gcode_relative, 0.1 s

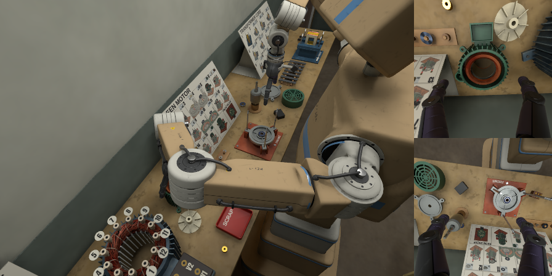R 283 -227 219, 0 0 -100, 0 100 0, 126, tips 0 -72 146, 0 72 146. L 498 244 122, 18 -1 -98, 8 100 0, 126, tips 0 75 146, 0 -74 147. Base. Camera 139 578 862, 33 -56 -76, -90 -42 -9

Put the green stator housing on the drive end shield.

T1 G91 G1 X0.3 Y-0.1 Z-0.1
T2 G91 G1 X0.1 Y-4.9 Z-0.3
M100 (base) -0.2 4.7 0.1
